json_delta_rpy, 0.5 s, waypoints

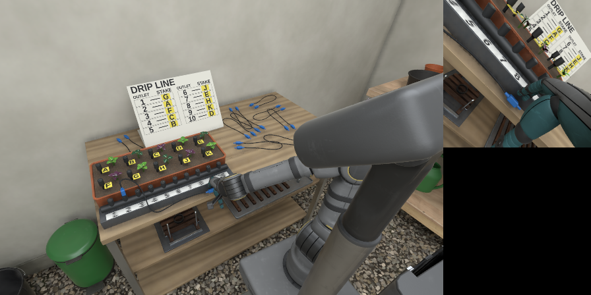R 376 184 862, 12 -4 -99, 99 3 12, 81, tips 13 -10 103, 18 89 104, 3 90 105. Base. Camera -146 396 1544, 71 -32 -63, -41 -91 0

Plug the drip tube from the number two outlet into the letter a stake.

{"arm": {"position": {"x": 0.2, "y": 1.1, "z": -12.5}, "rotation": {"roll": 0.4, "pitch": -5.4, "yaw": 0.0}, "thumb": {"thumb_x": 0.5, "thumb_y": -0.4, "thumb_z": -0.3}, "index": {"index_x": 0.2, "index_y": 0.2, "index_z": -0.4}, "middle": {"middle_x": 0.1, "middle_y": 0.1, "middle_z": 0.0}}, "base": {"forward": 0.1, "left": -0.1, "turn_left": 0.0}}
